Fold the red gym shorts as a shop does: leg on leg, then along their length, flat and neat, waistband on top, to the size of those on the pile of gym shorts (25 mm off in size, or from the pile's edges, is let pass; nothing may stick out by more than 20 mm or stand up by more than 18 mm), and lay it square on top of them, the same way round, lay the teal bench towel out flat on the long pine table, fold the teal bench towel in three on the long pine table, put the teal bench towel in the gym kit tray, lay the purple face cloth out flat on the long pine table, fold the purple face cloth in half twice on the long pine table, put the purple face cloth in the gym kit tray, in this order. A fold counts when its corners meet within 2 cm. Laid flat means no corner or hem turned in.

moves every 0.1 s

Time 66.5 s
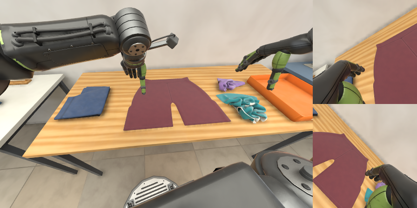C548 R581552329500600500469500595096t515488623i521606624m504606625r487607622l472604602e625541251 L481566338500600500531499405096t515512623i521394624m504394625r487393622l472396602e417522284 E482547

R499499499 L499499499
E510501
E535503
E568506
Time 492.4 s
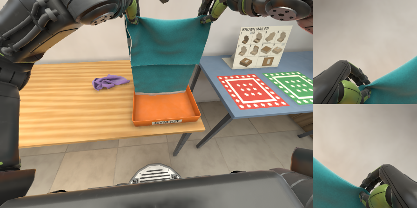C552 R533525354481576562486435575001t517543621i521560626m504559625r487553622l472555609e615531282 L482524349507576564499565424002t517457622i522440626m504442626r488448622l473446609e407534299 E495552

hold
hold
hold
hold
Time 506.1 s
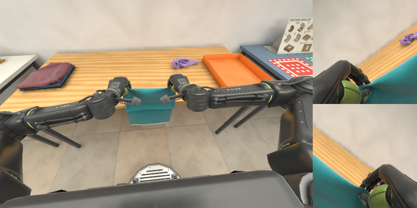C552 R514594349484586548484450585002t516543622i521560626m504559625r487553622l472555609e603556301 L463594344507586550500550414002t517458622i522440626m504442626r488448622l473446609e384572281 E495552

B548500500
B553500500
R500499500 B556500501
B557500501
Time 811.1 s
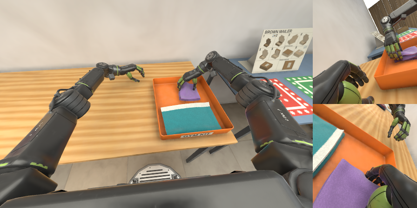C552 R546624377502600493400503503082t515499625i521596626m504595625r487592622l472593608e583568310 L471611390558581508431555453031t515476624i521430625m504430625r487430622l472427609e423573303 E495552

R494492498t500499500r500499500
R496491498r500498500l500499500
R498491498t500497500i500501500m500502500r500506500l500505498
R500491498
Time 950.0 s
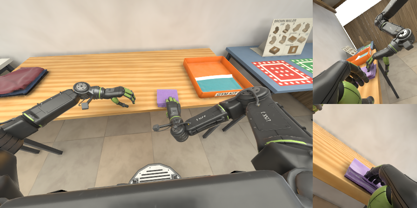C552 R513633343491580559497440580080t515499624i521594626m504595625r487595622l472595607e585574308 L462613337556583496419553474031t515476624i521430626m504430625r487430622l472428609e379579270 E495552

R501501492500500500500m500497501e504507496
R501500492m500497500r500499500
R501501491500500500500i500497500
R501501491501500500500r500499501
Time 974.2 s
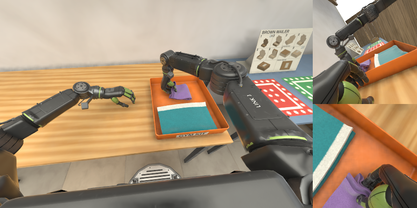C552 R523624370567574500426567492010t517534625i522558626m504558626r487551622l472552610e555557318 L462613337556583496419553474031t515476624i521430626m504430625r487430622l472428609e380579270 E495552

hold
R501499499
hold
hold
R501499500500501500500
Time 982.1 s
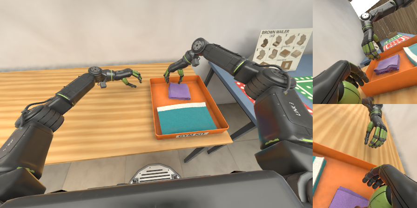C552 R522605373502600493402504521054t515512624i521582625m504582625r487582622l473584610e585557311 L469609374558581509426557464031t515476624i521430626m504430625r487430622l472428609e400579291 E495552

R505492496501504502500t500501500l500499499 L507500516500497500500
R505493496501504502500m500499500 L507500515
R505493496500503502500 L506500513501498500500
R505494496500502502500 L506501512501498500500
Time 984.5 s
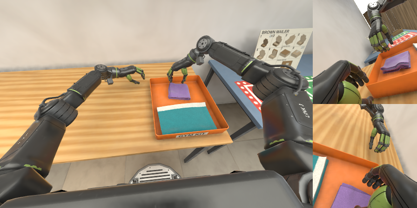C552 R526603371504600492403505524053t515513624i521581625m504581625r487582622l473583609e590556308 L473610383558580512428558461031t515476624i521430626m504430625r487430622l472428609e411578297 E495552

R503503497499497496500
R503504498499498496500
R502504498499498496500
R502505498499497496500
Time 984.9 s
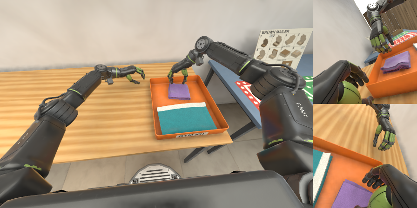C552 R527605370510599491403511520053t515513624i521581625m504581625r487582622l473583609e588555309 L473610383558580512428558461031t515476624i521430626m504430625r487430622l472428609e411578297 E495552

R502506498500497496500
R501507498500497496500
R501507498499497496500e492499504
R501507498499497496500e492499504
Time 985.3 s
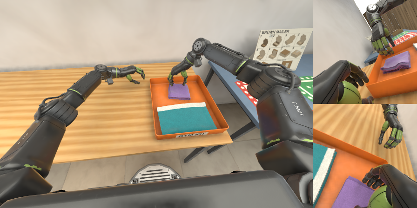C552 R528608370516598491403517516053t515513624i521581625m504581625r487582622l473583609e586556310 L473610383558581512428558461031t515476624i521430626m504430625r487430622l472428609e411578297 E495552

R501507499499497496500e492499503
R500508499499497496500
R500508499500497496500
R500509499500498497500
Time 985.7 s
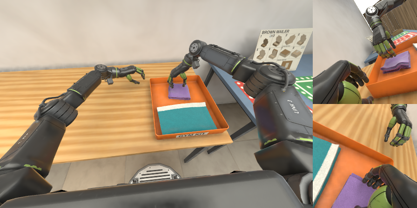C552 R529612370522597491403523511053t515513624i521581625m504581625r487582622l473583609e583555312 L473609383558580512428558461031t515476624i521430626m504430625r487430622l472428609e411578297 E495552

R500510499500498498500
R500511499500498499500
R500512499500498499500
R500511499
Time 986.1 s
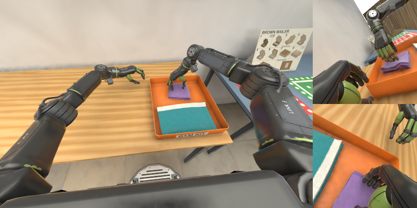C552 R529617370524597491404525508053t515513624i521581625m504581625r487582622l473583609e582558312 L473609383558580512428558461031t515476624i521430626m504430625r487430622l472428609e411578297 E495552

R500511499500499499500
R499510499
R499509498
R497505497
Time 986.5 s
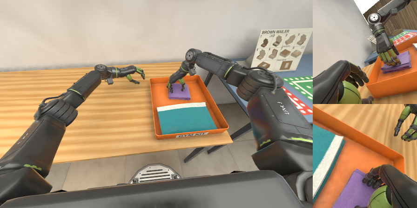C552 R529622370525596491404526507053t515513624i521581625m504581625r487582622l473583609e581560312 L473609383558580512428558461031t515476624i521430626m504430625r487430622l472428609e411578297 E495552

R496502496
hold
R499499498
Rm501501500
Rr501499500
R500498499
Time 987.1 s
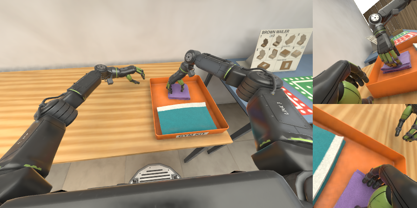C552 R528622369525596491404526508052t515513624i521580625m504580625r487581622l473583609e581561312 L473609383558580512428558461031t515476624i521430626m504430625r487430622l472428609e411578297 E495552

R500491499
R499483498
R499479498
R500480499501501501500t500498500i500501500m500501500r500502500l500502500
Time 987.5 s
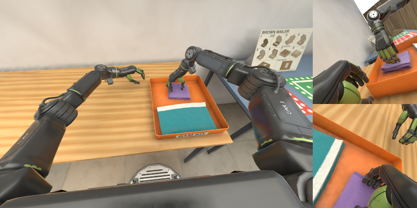C552 R528617369525596491404526507053t515513624i521580625m505581625r488581622l473583609e581558312 L473609383558580512428558461031t515476624i521430626m504430625r487430622l472428609e411578297 E495552

R501483499501504503500
R502484498501507504500t500497500i500503500m499502500r500503500e510494496
R502485498501508505500i500502500l500501500e511492496
R501486498501508506500t500497500i500503500m500503500r500503500l500503500e512496495 Le501497502
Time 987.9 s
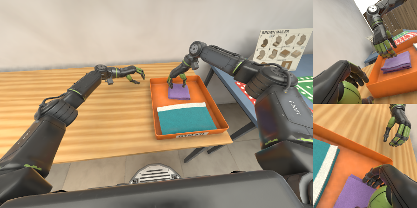C552 R528610369519598491403520516057t515511624i521583625m504583625r488583622l473585609e586555311 L473609383558580512428558461031t515476624i521430626m504430625r487430622l472428609e411578297 E495552

R502488497501509506500
R502487498502510506500t500497500i500503500m500503500r500503500l500501501
R503489497502510506500
R503489497501509506500t500497500i500504500m500503500r500503500l500501500
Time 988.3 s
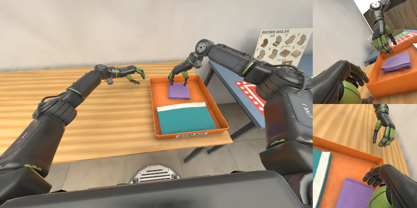C552 R528606369509599491405511530063t515508624i521586625m504586625r488586622l473588609e592555307 L473609383558580512428558461031t515476624i521430626m504430625r487430622l472428609e410578297 E495552

R503488497501509506500m500503500
R503488496502510506500t500496500i500504500m500504500r500504500l500505498
R504487495503510505500
R505487493503511505500t500495500i500504500m500504500r500505500l500505499
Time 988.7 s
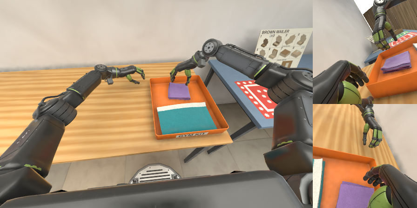C552 R530601368500600493410502543070t515505624i521590625m504589625r488590622l473591608e599554302 L473609383558580512428558461031t515476624i521430626m504430625r487430622l472428609e410578297 E495552

R507486492503511504500
R510487491503510504500t501495500i500504500m500505500r500504500l500503499
R512487489502510504500l500502499
R513488488502510503500t500496500i500504500m500504500r500504500l500503499
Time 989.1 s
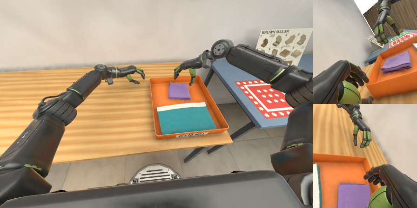C552 R534596364492600498418495557080t515500624i521594625m504594625r488595622l472595607e607553295 L473609383558580512428558461031t515476624i521430626m504430625r487430622l472428609e410578297 E495552

R514488488503510503500l500503499
R515489487503509503500t500497500i500504500m500503500r500504500l500503499
R515489487502509503500
R514490487502508503500t500497500i500503500m500503500r500503500l500502499
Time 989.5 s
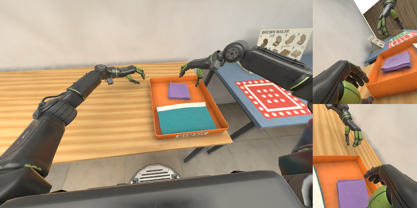C552 R540591360488599504428489568087t515496624i521598625m504597625r488599622l472598606e615552286 L473609383558581512428558461031t515476624i521430626m504430625r487430622l472428609e410578298 E495552

R514491487502508503500
R514491488502507503500t500497500i500502500m500503500r500502500l500502499
R513492489502506502500
R510493490501505502500
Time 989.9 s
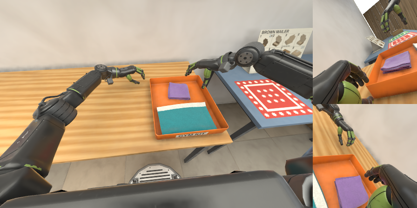C552 R546588355484598508436484575093t515493624i521601625m504600625r488601622l472600605e621552277 L473609383558581512428558461031t515476624i521430626m504430625r487430622l472428609e410578298 E495552

R505495494501503501500
hold
R499499499
hold
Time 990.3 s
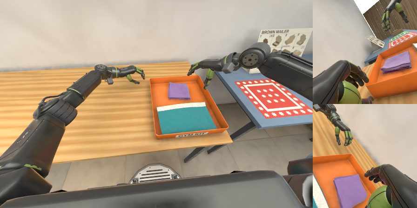C552 R548587354484598510438482577094t515492624i521601625m504601625r488601622l472601604e622551275 L472609383558581512428558461031t515476624i521430626m504430625r487430622l472428609e410578298 E495552

Ri500501500m500501500r500501500l500501500 L499498498t500502500i500498500m500498500r500498500l500498500
R500498496500501500500 L496495494500499501500
R501497494500502500500t500499500m500502500r500502500l500501499 L492492489500498501500t500504500i500497500m500497500r500497500l500496500
R502495493500502500500m500501500 L488490486500497501500
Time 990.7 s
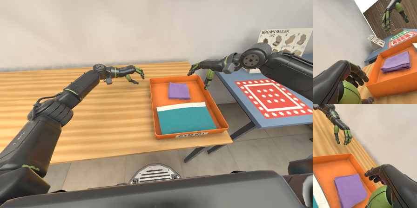C552 R548586353484598510439482577095t515492624i521602625m504602625r488602622l472600605e622551274 L471608381557581513428557460035t515478624i521428626m504428625r487428622l472426609e406577295 E495552

R503495492501502500500t500498500i500501500m500502500r500502500l500503498 L487489485499497502500t500504500i500496500m500496500r500496500l500496500
R503495491501503501500m500501500l499504498 L487488484499497502500
R504495491501503501500t500499500i500502500m500502500r500502499 L487487483500497502500t500505500i500495500m500495500r500495500l500496500
R504494491500503500500t500499500l499504498 L486487481500496502500
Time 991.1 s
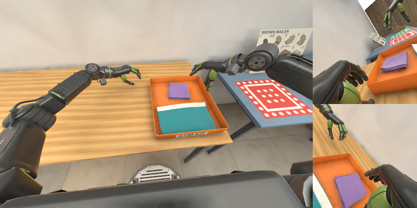C552 R550585350483598511442481580096t515490624i521603625m504603625r488604622l472601604e624551270 L466604375554583515428554456043t514482624i521424626m504424625r487423622l472421609e395575289 E495552

R504494491500503500500t500498499i500502499m500502500r500502500l500503498 L485486480499496502500t501505500i500495500m500495500r500495500l500495500
R504494490501503501500l500502499 L484487480499496502500t501504500r500496500e476487482
R504495489501503501500m500502500r500502500l500502499 L483488479499496502500t500505500i500495500m500496500r500495500l500495500e476485480
R505495489501503500500r500501500 L483487478499496503500t500505500i500496500m500496500r500496500l501497500
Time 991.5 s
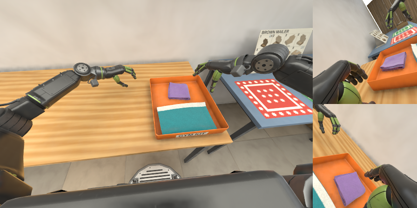C552 R552583347483598513446479582096t515488623i521602626m504605625r488606622l472603603e626551265 L459599366550585517430551451054t515487624i521419626m504419625r487418622l472416609e384570281 E495552

R505495489501503500500 L483487477499495503500t500505500i500495500m500495500r500496500l500496500
R506495490501504500500 L482487477499494503500t500505500i500495500m500495500r500495500l500496500
R506495489501504501500 L482488477499493503500t500505500i500495500m500495500r500495500l500495500
R506495489500503501500 L482487477499492503500t500506500i500495500m500495500r500494500l500496499
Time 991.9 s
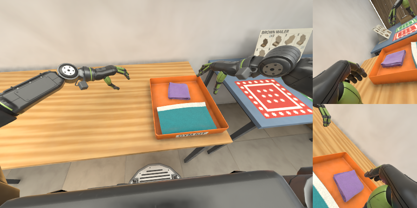C552 R555581343483597516451478584096t515488623i521601626m504606625r487607622l472604602e628551260 L451594357544587520432547444065t515493624i521413626m504413625r487412622l472410609e375563270 E495552

R507495489500503500500 L482488477498492503500t500505500i500495500m500495500r500495500l500496499
R506495489501503500500 L481489477498492503500t500506500i500495500m500494500r500495500l500495498
R506496490501503500500 L482489478498492503500t500505500i500495500m500494500r500495500l500494498
R506496490501503500500 L482489478498493502500t500506500i500495500m500495500r500495500l500495498
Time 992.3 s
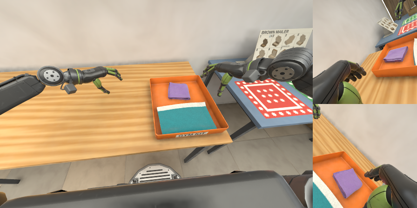C552 R558579339484597517455477586096t515488623i521601626m504606625r487607622l472604602e629551255 L443589348538590523438543434079t515500624i521407626m504406625r487406622l472405607e368557259 E495552

R507496490501503501500 L482490478498493502500t500506500i500494500m500495500r500494500l500495498
R507496490501503501500 L483491478499493503500i500495500m500495500r500495500
R506496490501503500500 L484491479499493503500t500505500i500495500m500494500r500494500l500495498
R506497491500503500500 L484491481498494503500
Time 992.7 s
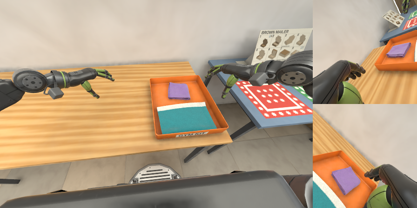C552 R561578335484597520459475588096t515488623i521601626m504606625r487607622l472604602e630551249 L436586339532591525444540427092t515507624i521399626m504400626r487399622l472401605e364553247 E495552

R506497492500502501500 L485492482498494503500t500504499i500496499m500496500r500496500l500496498
R506497493501502501500 L486493484499494502500
R505498493501502500500 L487494485499495502500t500503499i500497499m500496500r500496500l500497499
R504498494500502500500 L488495486499496502500
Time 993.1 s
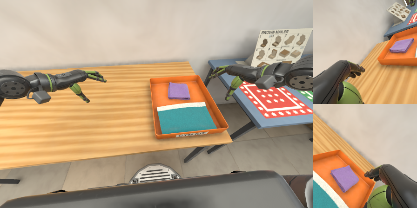C552 R563577332484596521462474589096t515488623i521601626m504606625r487607622l472604602e631551244 L429583332526593526449536422096t515510623i521395625m504396626r487395622l472397603e363552238 E495552

R504498495500502500500 L490495488499496502500
L494497493
hold
R500500500
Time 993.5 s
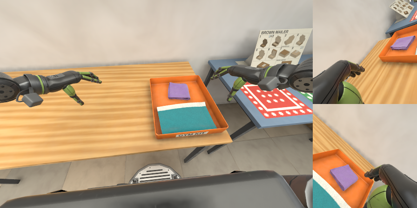C552 R564577331484596522464474590096t515488623i521601626m504606625r487607622l472604602e631551242 L426582329524594526451535420096t515512623i521395624m504394626r487393622l472397603e363552233 E495552

hold
hold
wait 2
L500500501
hold
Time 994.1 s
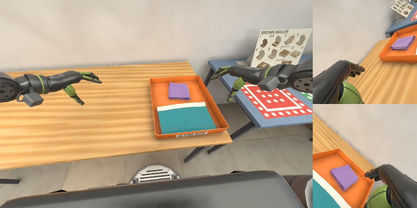C552 R564577331484596521464474590096t515488623i521602626m504606625r487607622l472604602e631551242 L426582329524594526451535420096t515512623i521395624m504394626r487393622l472397603e363552234 E495552

hold
hold
E508497
E529489
E561476
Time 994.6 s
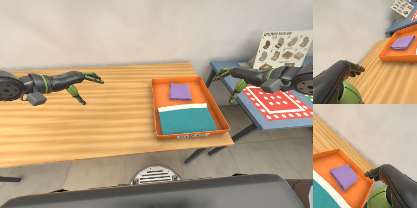C551 R568577328485596522467474591096t515488623i521602626m504606625r487607622l472604602e631551237 L430582331525594525448535422096t515512623i521395624m504394626r487393622l472397603e363552238 E497551

E594463
E621452
E638445
E641444
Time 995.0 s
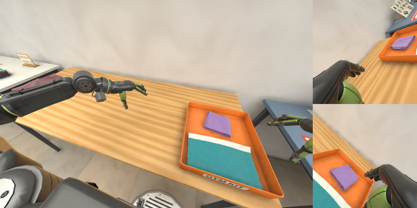C541 R604581284496596526511474596096t515488623i521602626m504606625r487607622l472604602e620555174 L482586349533594511419535453096t515512623i521395624m504394626r487393622l472397603e381556295 E523541

E630448
E607457
E573470
hold
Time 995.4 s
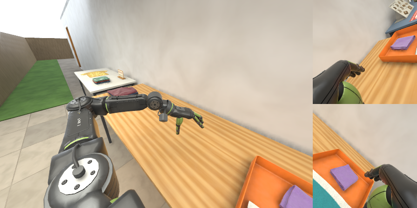C530 R618585225509596525556474579096t515488623i521602625m504606625r487607622l472604602e579560121 L542591340535594494406535498096t515512623i521395624m504394626r487393622l472397603e427560342 E552529

hold
hold
hold
hold
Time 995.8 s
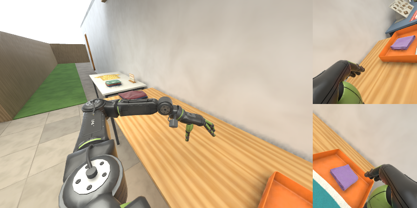C528 R617586218511596525560474575096t515488623i521602625m504606625r487607622l472604602e573560116 L548591337534594492406535503096t515512623i521395624m504394626r487393622l472397603e434561345 E555528

hold
hold
hold
hold
